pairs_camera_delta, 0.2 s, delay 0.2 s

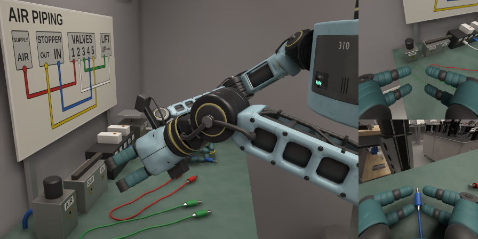R 99 118 989, 73 53 -42, -60 20 -78, 14, tips 19 -15 109, 19 15 109, -19 13 108, -19 -14 108. L -97 92 557, -70 45 56, 52 -22 83, 22, tips 19 19 109, 19 -19 109, -19 -19 109, -19 19 109. Base. Camera 380, 0 -97 -25

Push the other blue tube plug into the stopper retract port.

R: position x=+0 y=-1 z=+0 rotation rx=+0.0 ry=+0.0 rz=-0.1 grip=-12 thumb thumb_x=+0 thumb_y=+7 thumb_z=+0 index index_x=+0 index_y=-6 index_z=+0 middle middle_x=+0 middle_y=-5 middle_z=+1 ring ring_x=+0 ring_y=+5 ring_z=+1 | L: position x=+0 y=+0 z=+0 grip=+1 thumb thumb_x=+0 thumb_y=+0 thumb_z=+0 index index_x=+0 index_y=+0 index_z=+0 middle middle_x=+0 middle_y=+0 middle_z=+0 ring ring_x=+0 ring_y=+1 ring_z=+0 | base forward=+0 left=+0 turn_left=+0.0
